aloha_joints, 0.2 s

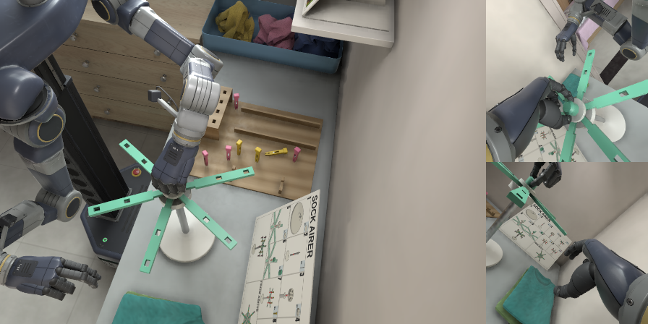R joints 105 19 -10 109 85 -108 -64, 255 -476 1049, 59 -2 -81, 79 21 57, 70, tips 15 4 125, 24 89 126, 6 89 125, -10 40 66, -21 39 60. L joints -23 77 -42 62 74 -92 -34, 388 -228 1129, 0 -1 -100, 31 95 -1, 11, tips 4 -28 124, 26 -63 126, 7 -45 70, -10 -41 62, -21 -41 56. Torso joints 625. Base. Camera 623 -575 1893, -10 50 -86, 97 25 3
[-0.393, 1.347, -0.737, 1.077, 1.291, -1.603, -0.594, 0.11, 0.004, -0.028, 0.124, 0.026, -0.063, 0.126, 0.007, -0.045, 0.070, -0.010, -0.041, 0.062, -0.021, -0.041, 0.056, 1.838, 0.323, -0.178, 1.906, 1.489, -1.888, -1.118, 0.73, 0.015, 0.004, 0.125, 0.024, 0.089, 0.126, 0.006, 0.089, 0.125, -0.010, 0.040, 0.066, -0.021, 0.039, 0.060, 0.625, 0.000, 0.000, 0.000]

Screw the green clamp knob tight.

[-0.393, 1.347, -0.736, 1.075, 1.291, -1.602, -0.596, 0.00, 0.004, -0.042, 0.123, 0.025, -0.051, 0.123, 0.006, -0.045, 0.069, -0.010, -0.041, 0.062, -0.021, -0.041, 0.055, 1.837, 0.324, -0.178, 1.905, 1.489, -1.887, -1.118, 0.74, 0.015, 0.004, 0.125, 0.024, 0.089, 0.126, 0.006, 0.089, 0.125, -0.010, 0.041, 0.066, -0.021, 0.039, 0.060, 0.625, 0.000, 0.000, 0.000]
